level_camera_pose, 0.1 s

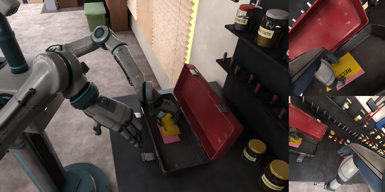R -66 421 339, 0 100 0, 99 0 -14, 93, tips 15 -10 122, 21 103 119, 4 105 123, -13 105 119, -28 101 98. L 106 703 627, 0 100 -1, -97 0 -24, 51, tips 16 -13 122, 21 -75 123, 4 -84 124, -12 -74 120, -28 -76 107. Camera 777, 0 65 76, 100 1 0
R483605335500600500599500486093t500500500i500500500m500500500r500500500l500500500 L526676407500600499403500476051t500500500i500500500m500500500r500500500l500500500

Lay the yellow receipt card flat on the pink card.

L527678407500600499403500476037t500496499i500499500m500505499
